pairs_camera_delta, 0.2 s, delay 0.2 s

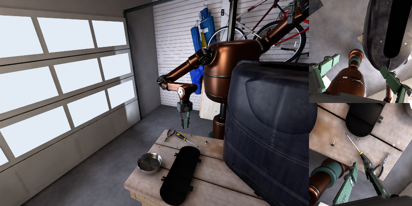R 222 163 1095, 9 92 38, -96 17 -20, 22. L 691 -373 693, 10 92 38, -98 16 -14, 138. Camera 1656, -10 -92 -38

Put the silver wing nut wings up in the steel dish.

R: position x=+40 y=+17 z=+30 rotation rx=-0.7 ry=-6.4 rz=-3.0 | L: position x=+0 y=+0 z=+0
